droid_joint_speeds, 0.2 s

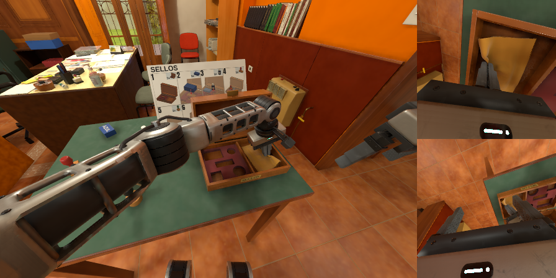R joints 101 90 -76 133 -79 98 -146, 314 -330 201, 20 4 -98, -18 98 0, 110. L joints 74 -22 -77 40 70 -73 75, 482 -212 28, 8 -30 -95, -25 92 -31, 2. Torso joints 330. Base. Camera 123 2 428, 73 1 -68, 2 -100 0

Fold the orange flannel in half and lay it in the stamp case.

[0.00, 0.00, 0.00, 0.00, 0.00, 0.00, 0.00, 0.00, -0.02, 0.06, -0.01, 0.10, -0.01, -0.01, 0.04, 1.00, 0.000, 0.000, 0.000, 0.00]
